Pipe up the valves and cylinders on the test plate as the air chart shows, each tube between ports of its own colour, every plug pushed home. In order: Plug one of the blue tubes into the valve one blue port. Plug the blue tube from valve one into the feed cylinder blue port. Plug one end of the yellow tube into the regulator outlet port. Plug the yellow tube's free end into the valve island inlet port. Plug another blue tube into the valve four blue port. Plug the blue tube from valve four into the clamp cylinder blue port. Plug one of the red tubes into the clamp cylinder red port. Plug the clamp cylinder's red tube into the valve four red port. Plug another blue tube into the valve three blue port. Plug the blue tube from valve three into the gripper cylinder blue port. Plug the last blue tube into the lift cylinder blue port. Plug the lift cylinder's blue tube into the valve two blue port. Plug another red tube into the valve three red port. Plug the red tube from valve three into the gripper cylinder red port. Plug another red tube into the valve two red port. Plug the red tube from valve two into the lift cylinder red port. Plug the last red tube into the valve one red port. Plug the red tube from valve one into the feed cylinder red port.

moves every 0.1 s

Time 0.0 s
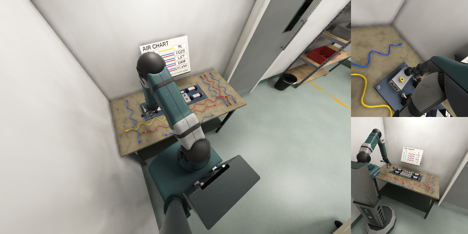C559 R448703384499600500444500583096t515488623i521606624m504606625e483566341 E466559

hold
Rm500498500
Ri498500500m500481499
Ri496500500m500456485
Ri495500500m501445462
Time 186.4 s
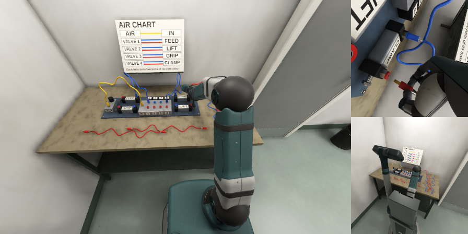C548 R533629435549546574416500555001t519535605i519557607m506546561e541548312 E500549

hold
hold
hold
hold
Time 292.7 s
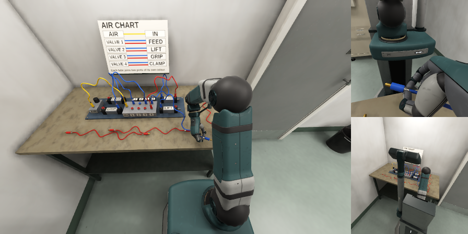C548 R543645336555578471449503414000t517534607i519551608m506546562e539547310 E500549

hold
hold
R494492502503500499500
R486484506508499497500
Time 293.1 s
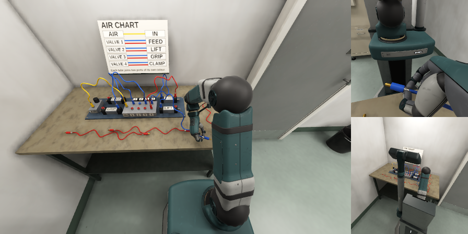C549 R543644336555578472449505414000t517534607i519551608m506546562e538547309 E500549

R472481510515497496500
R459484512520496496500
R451486514523497498500t501512493i503486490
R449488515525498500500t502514492i504484489
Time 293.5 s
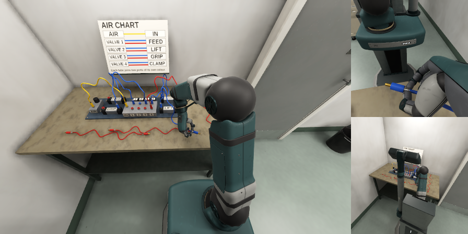C548 R525636342560580499454533417000t517534607i519551608m506546562e533542299 E500549

R449490516525500503500t502516490i504482487
R449491516524501505500t503518489i505481485
R449492517523502508500t503520487i505479483
R450492518523503510500t503522485i506478481
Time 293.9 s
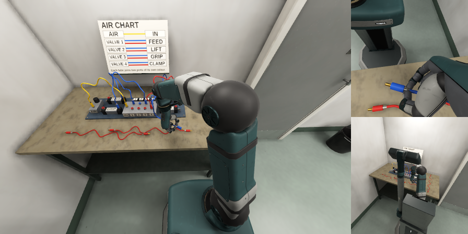C548 R502633349554580525450555433000t518534607i519551608m506546562e529539291 E500549

R451491520522505512500
R451491521521505513500
R451491522520506515500
R451491523520507516500
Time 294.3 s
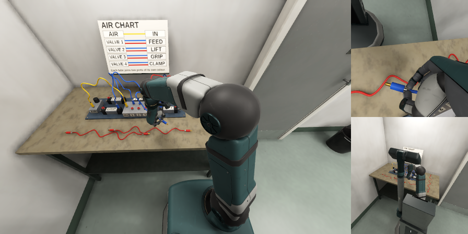C548 R481629359542579544434560455000t518535607i519551608m506546562e527538287 E500549

R452491525519507518500
R452492526518507519500
R453492529518508520500
R455492531517508522500
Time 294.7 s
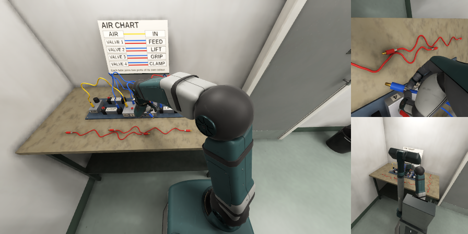C548 R462625371527576559416548477000t518535607i519551608m506546562e525538287 E500549

R458493535517508522500
R462494538516508522500
R466496543516508522500
R471498546516508522500
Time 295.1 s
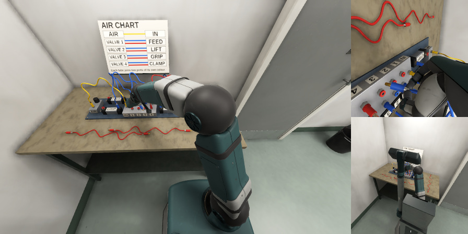C548 R448623385515569570404527493000t517535607i519551608m506546562e521542292 E500549

R478502546514507519500
R485504545512506516500
R491507540510505512500
R495509533508504508500
